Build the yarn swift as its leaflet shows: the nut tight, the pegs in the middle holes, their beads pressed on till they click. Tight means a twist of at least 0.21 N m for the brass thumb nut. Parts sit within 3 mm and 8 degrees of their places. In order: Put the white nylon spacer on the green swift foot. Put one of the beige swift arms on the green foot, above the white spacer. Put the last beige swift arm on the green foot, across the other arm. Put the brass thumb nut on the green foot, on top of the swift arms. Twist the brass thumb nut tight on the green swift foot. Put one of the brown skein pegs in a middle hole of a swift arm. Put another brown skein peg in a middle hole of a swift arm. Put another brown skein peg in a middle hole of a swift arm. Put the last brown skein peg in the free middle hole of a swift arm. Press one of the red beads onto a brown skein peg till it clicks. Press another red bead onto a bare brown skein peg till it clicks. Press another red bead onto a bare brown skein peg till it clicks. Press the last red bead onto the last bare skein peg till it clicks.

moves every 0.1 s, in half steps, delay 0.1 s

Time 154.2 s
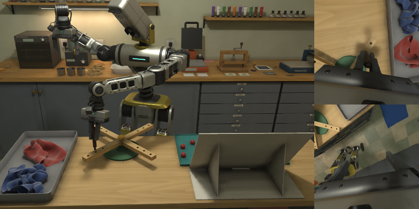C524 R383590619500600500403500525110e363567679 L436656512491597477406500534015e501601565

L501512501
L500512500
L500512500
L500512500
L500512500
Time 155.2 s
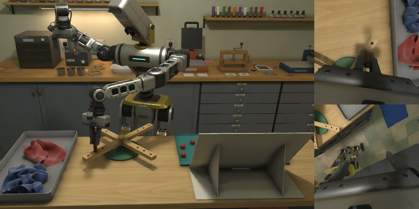C524 R383590619500600500403500525110e363567679 L436662513491597477406500534015e501604565

L500504500
hold
hold
L500500500
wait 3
L500500500500500500514
L500500500500500500513
hold
hold
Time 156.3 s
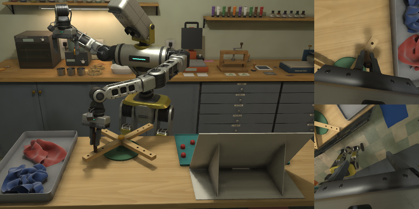C524 R383590619500600500403500525110e363567679 L436663513491597477406500534015e501604565

hold
hold
L500492500
L499470499
L499446499
L500424500
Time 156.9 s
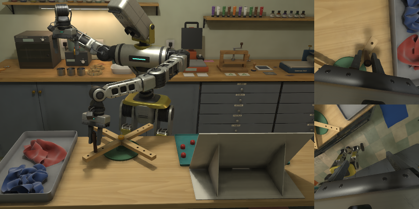C524 R383590618500600500403500525110e363567679 L436660512491597477406500534028e502603565

L504418502
L517426500500498500500
L540444501500494500505
L571472505501490499500
L597494507501486499500
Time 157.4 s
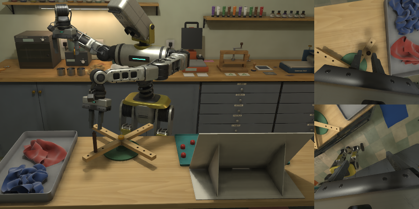C524 R383590619500600500403500525110e363567679 L440642513492597476405500532033e507593562

L609504507500484500500
L609504507500484500500
L609502507501486499500
L609502507503484500500
L610504508503484500500
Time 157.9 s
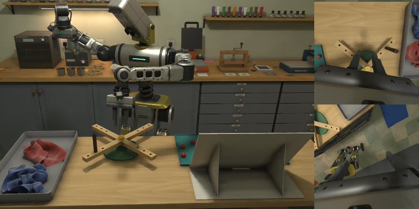C524 R383590619500600500403500525110e363567679 L467641514495597475402500519033e536592557

L610504508501484499500
L609502507500484500500
L609502507500484500500
L609502507501484499500
L609502507501484499500
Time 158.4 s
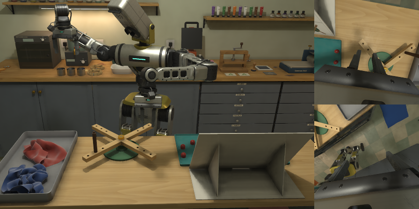C524 R383590619500600500403500525110e363567679 L500641517499597475400500503033e567593564

L609502507500484500500
L609504507500486500500
L607504508501486499500
L607504508501484499500
L607504508501484499500
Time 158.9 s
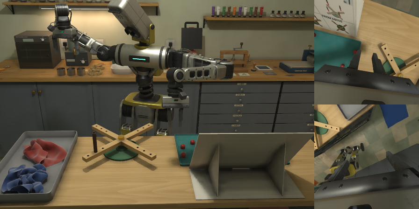C524 R383590619500600500403500525110e363567679 L526642518502597475400500491033e583595574

L609504507500484500500
L609504507500484500500
L609506507500484500500
L609508507500484500500
L607508508501484499500
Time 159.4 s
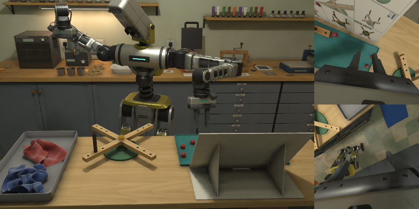C524 R383590619500600500403500525110e363567679 L555643520505597476403500476033e597596589

L607510508501484499500
L606512507499484499500
L609514507499484499500
L607514508500484500500
L606516507500484500500
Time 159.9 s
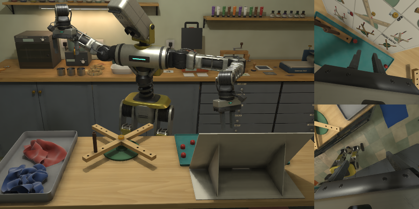C524 R383590619500600500403500525110e363567679 L583646522509597477407500462033e604598602

L603520507500486500500
L600522507500486500500
L592520507499486499500
L575518506500490497500
L558514506501492499500
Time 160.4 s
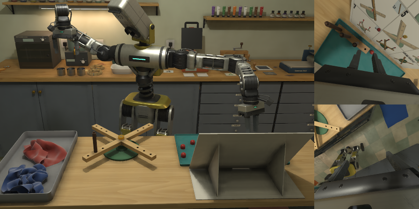C524 R383590619500600500403500525110e363567679 L610651524512597478413499450033e606598608

L541510502500494500500
L525506501
L511504500499498499500
hold
hold
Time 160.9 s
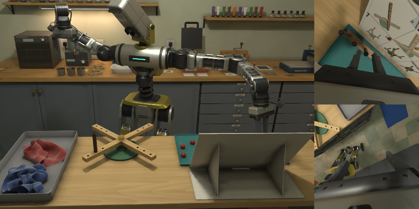C524 R383590619500600500403500525110e363567679 L620654525513597479416500446033e606598608

hold
hold
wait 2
L497520500
L496542501
L497554500
